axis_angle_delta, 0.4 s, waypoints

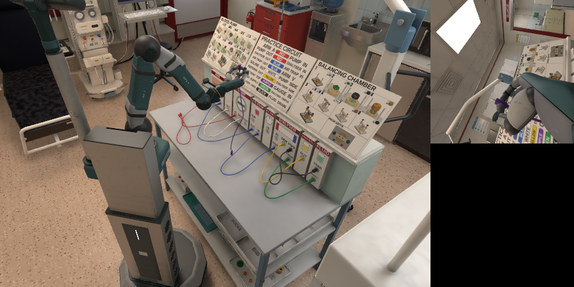R 394 -385 1423, 83 -15 53, -18 -98 -1, 1, tips 18 35 106, 19 56 108, 6 45 62. Base. Camera -825 -526 1978, 75 16 -64, 21 -98 0

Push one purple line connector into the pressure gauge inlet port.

position: 7.3 5.0 -1.2; rotation: -0.05 0.04 1.00 9.3; gripper: 0.0; thumb: 0.2 1.7 -1.0; index: 0.4 -1.7 -1.3; middle: 0.0 0.0 0.0
